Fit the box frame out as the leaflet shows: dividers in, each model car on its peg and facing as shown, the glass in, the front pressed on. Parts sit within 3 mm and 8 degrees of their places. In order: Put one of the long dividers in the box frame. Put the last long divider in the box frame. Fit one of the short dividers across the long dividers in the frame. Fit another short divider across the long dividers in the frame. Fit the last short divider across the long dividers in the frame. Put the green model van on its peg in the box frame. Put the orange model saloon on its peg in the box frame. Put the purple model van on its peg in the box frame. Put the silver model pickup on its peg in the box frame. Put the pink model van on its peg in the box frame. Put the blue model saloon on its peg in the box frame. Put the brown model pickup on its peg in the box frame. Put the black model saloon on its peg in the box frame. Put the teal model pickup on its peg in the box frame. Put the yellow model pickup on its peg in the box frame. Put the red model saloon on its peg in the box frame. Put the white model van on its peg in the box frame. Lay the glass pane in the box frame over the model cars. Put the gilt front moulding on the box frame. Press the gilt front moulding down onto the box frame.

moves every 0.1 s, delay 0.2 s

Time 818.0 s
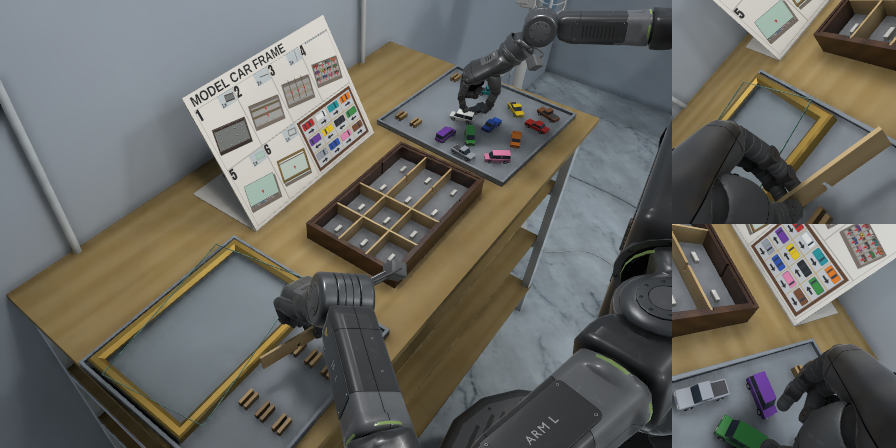C546 R576698532500600500400500510015t515525624i516568625m506544574r490540566l478539559e673639506 L490700387500600499546499411001t515461625i523445625m507446626r490459561l478460555e516643291

L516499551500527500500
L517499550501527500500i500502499
L518499550501527500500t500496499
L520499549501527500500
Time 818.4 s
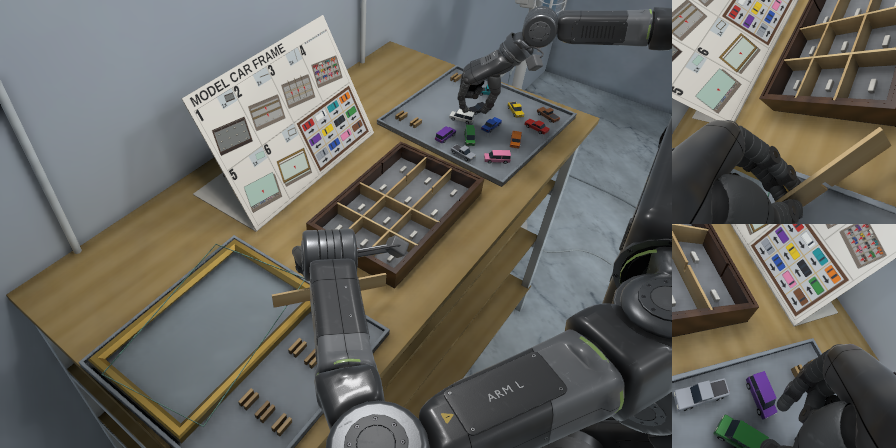C546 R576698532500600500400500510015t515525624i516568625m506544574r490540566l478539559e673640506 L496700406500600499514499401001t515461625i524445626m507445626r490459562l479460556e508644305

L521499548501527500500
L523499547501527501500e495505557
L524499547500527501500
L525498547500525501500
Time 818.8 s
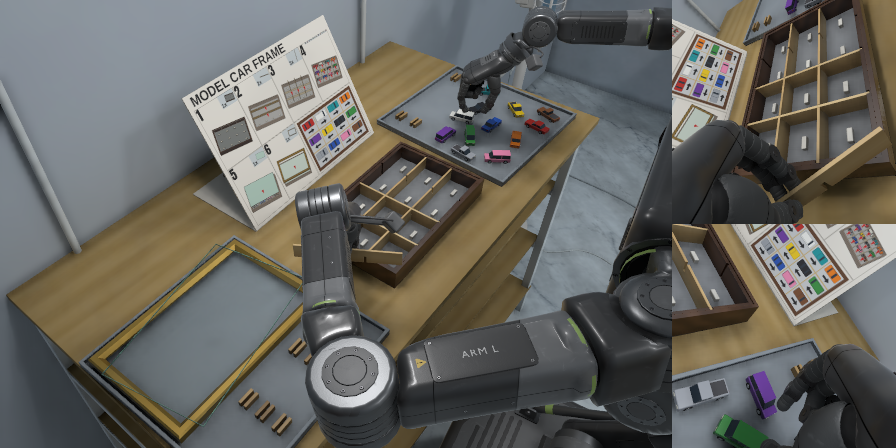C546 R576698532500600500400500510015t515525624i516568625m506544574r490540566l478539559e673640506 L503700426501600500477500403001t515461625i524445625m507445626r490459562l479460556e504647326

L526499546501523500500
L527499545501516500500
L528499545501509500500e514499551
L529498544
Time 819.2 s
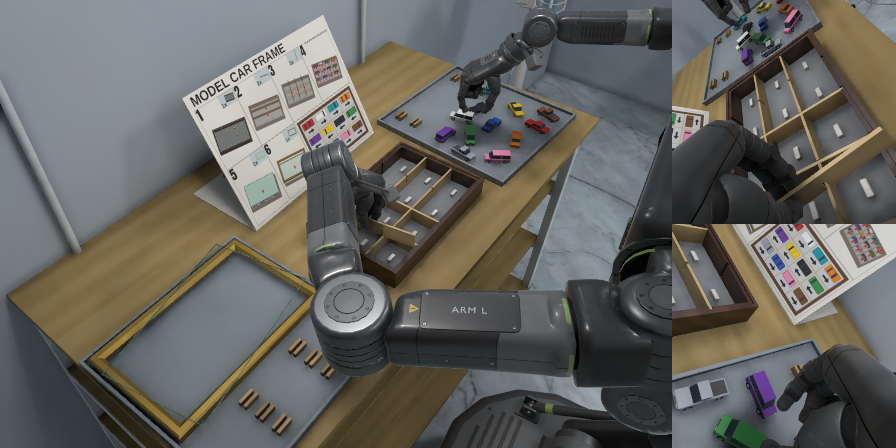C546 R576698532500600500400500510015t515525624i516568625m506544574r490540566l478539559e673640506 L513700445500600500445500417001t515461625i524445625m507445626r490459562l479460556e505649350

L530498543
L531500542
L532499542
L533498540e525496542
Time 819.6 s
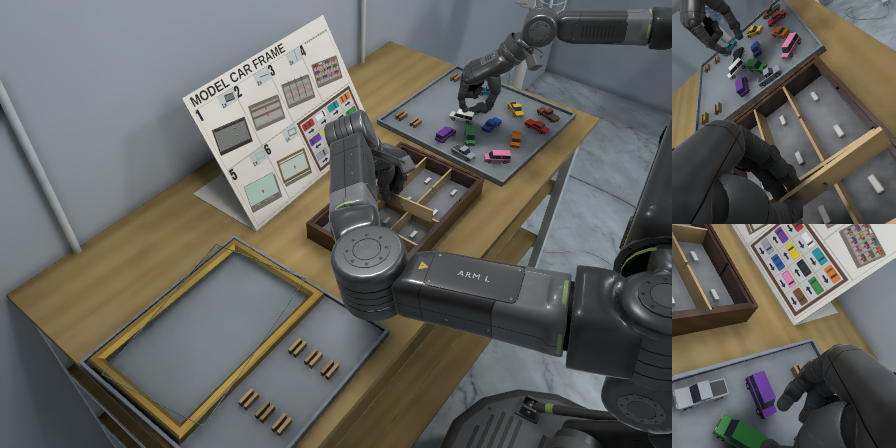C546 R576698532500600500400500510015t515525624i516568625m506544574r490540566l478539559e673639506 L526700466500600500438500421001t515461625i524445625m507445626r490459562l479460556e513649373

L531498536e525494537
L523499526
L514500515t501495499
L506501505
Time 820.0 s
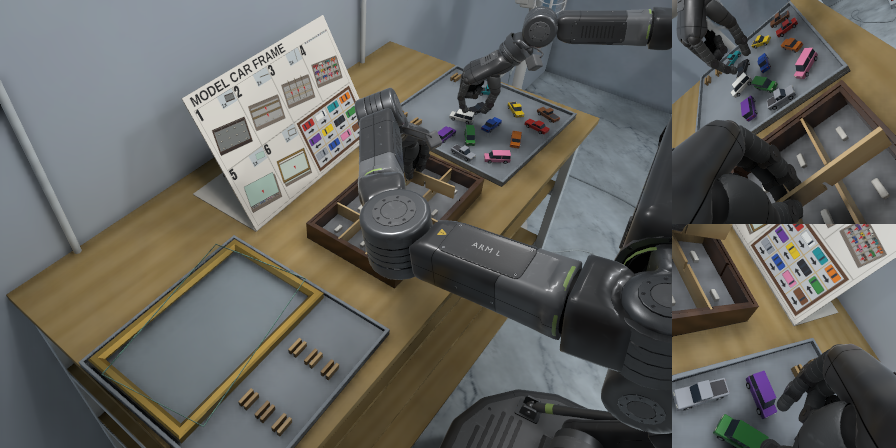C546 R576698532500600500400500510015t515525624i516568625m506544574r490540566l478539559e673639506 L538700480500600500438500421001t515461625i524445625m507445626r490459562l479460556e521648385

L502502500
hold
L500500499
hold
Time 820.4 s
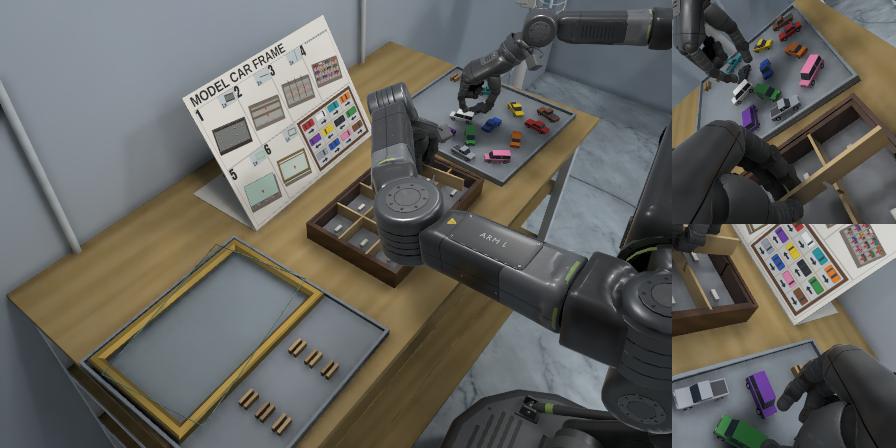C546 R576698532500600500400500510015t515525624i516568625m506544574r490540566l478539559e673639506 L541701484500600500439500421001t516461625i524445625m507445626r490459562l479460556e524649389

hold
hold
hold
hold
L500498497
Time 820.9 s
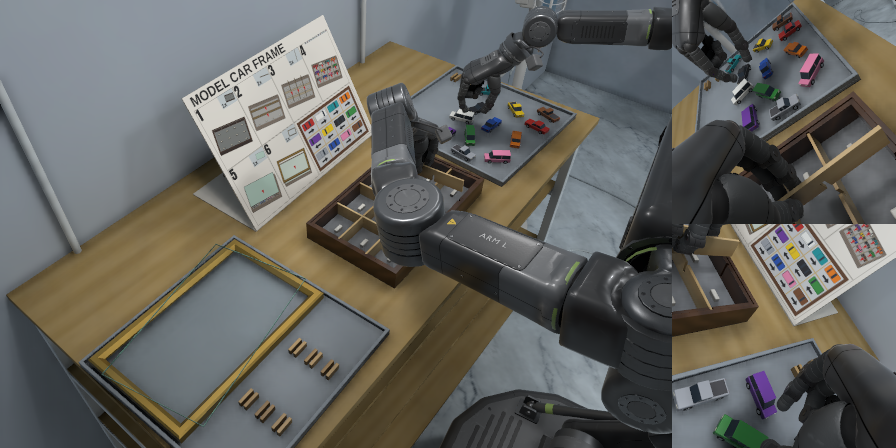C546 R576698532500600500400500510015t515525624i516568625m506544574r490540566l478539559e673639506 L541701484500600500438500421001t516461625i524445625m507445626r490459562l479460556e524649389

hold
hold
hold
L501504498499503500500
L502508497499506500500
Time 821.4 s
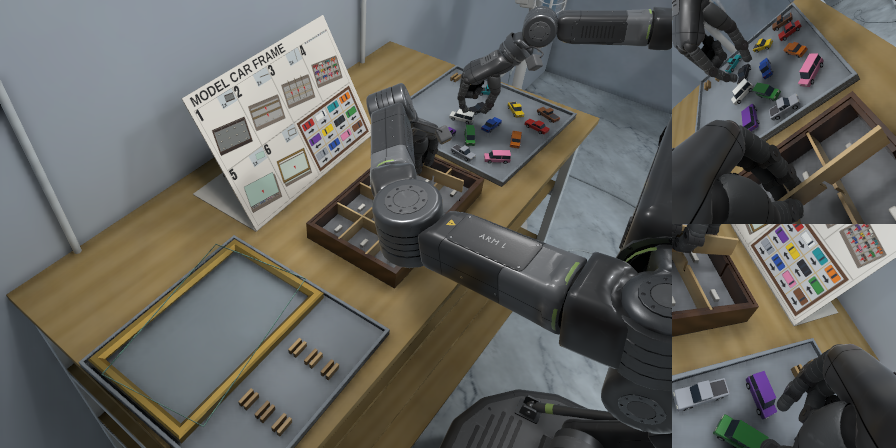C546 R576698532500600500400500510015t515525624i516568625m506544574r490540566l478539559e673639506 L541701484500600500439500421001t516461625i524445625m507445626r490459562l479460556e524649389

L502509498499505500500
L501505498
L501503500
L501501500
